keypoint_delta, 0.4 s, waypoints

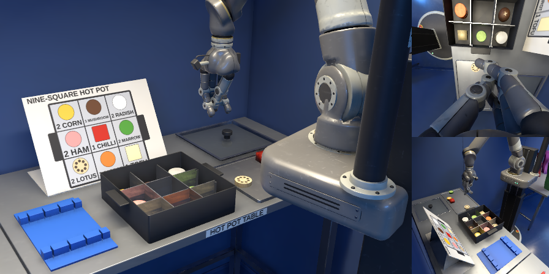R 51 456 1328, 0 100 -1, -59 0 81, 0, tips 0 25 174, 30 -3 179, 0 41 192, -30 -4 179. Base. Camera 725, 1 38 92, 100 -3 0

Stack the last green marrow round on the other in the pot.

R595531570501501502501500502t500522484i500494494m500473497r500496496
